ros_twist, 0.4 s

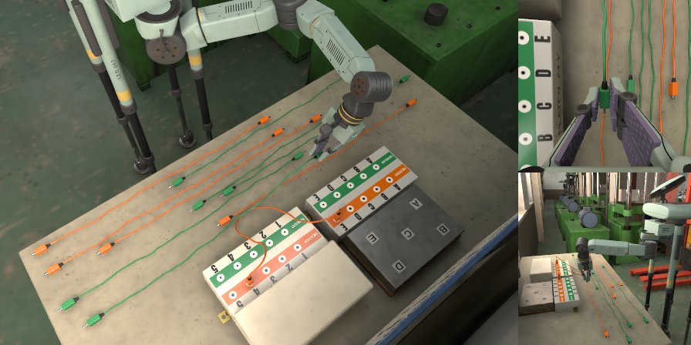R 728 161 98, -13 -32 -94, -99 0 14, 13. Base. Camera 1114 -344 1009, -41 32 -86, 60 80 1

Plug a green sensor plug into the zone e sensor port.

twist: {linear: {x: 0.001, y: -0.019, z: 0.054}, angular: {x: -0.62, y: 0.18, z: 0.22}}
gripper: {position: 0.000}
cmd_vel: {linear: {x: 0.000, y: 0.000}, angular: {z: 0.000}}
